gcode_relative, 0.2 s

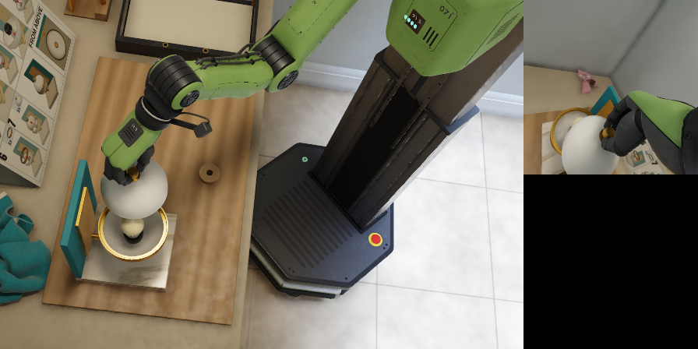R 624 -160 289, -1 0 -100, 100 -2 -1, 14, tips 15 31 124, 23 60 125, 7 59 125, -10 42 56. Base. Camera 864 253 1357, -37 -23 -90, -76 63 15

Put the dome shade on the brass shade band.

G91 G1 X23.9 Y27.8 Z-4.4 A-0.2 B-0.2 C4.7 S0.0
